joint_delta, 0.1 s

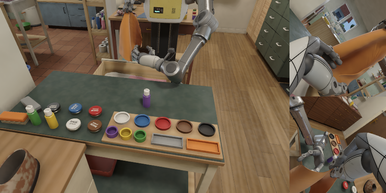R joints 75 67 -37 108 -93 77 -172, 570 -156 1142, 19 -4 -98, 66 74 10, 0, tips 17 42 136, 27 53 135, 6 53 137, -11 52 131. L joints 80 17 -119 44 34 92 144, 588 -86 957, -94 -33 9, -33 94 -1, 43, tips 14 -21 134, 25 -80 135, 6 -80 135, -11 -80 132. Torso joints 650. Base. Camera 1506 62 1376, -77 -11 -63, -15 99 0

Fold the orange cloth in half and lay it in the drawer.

Rt502517494i496491497m500494497r500500500 L509520510564487466483495t500495499i500502500m500500500r500501500 B500500500
